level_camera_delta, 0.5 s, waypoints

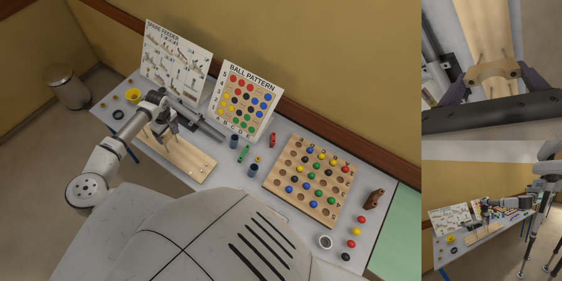R -190 855 474, 0 100 0, -60 0 -80, 90. Base. Camera 1770, -1 89 46, 100 1 0

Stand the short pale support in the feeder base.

R501545500500500500490 B500500500
